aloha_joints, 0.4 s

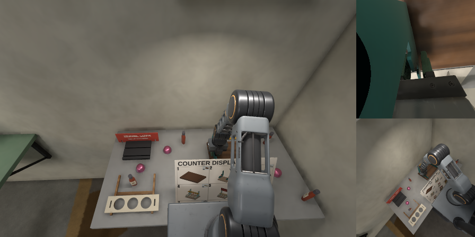R joints 9 50 109 1 21 -10, 472 -61 838, 0 0 -100, 1 -100 0, 26. Torso joints 592. Base. Camera 19 164 1620, 68 -2 -73, -3 -100 0
[0.150, 0.880, 1.899, 0.011, 0.365, -0.166, 0.27, 0.592, 0.000, 0.000, 0.000]

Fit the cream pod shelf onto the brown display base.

[0.134, 0.708, 1.950, 0.007, 0.492, -0.129, 0.27, 0.592, 0.000, 0.000, 0.000]
